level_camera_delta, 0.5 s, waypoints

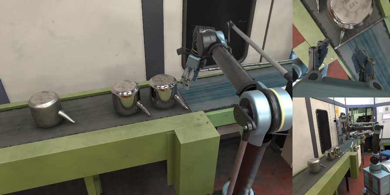R 170 669 1131, -21 97 13, 53 0 85, 80. Camera 843, -3 55 83, 100 6 0

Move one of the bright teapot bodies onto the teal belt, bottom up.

R499503507501500501500
